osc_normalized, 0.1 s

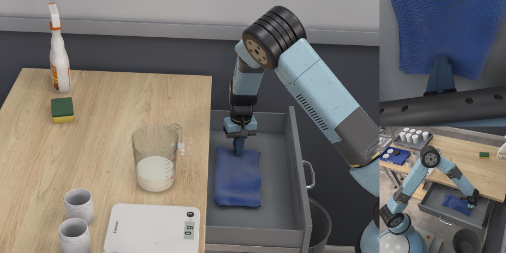R 536 -484 765, 1 1 -100, 97 26 1, 0. Camera 635 1134 1990, 3 -82 -57, -100 -5 2

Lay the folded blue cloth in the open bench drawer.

[0.001, -0.035, 0.000, 0.000, 0.000, 0.000, 1.00]
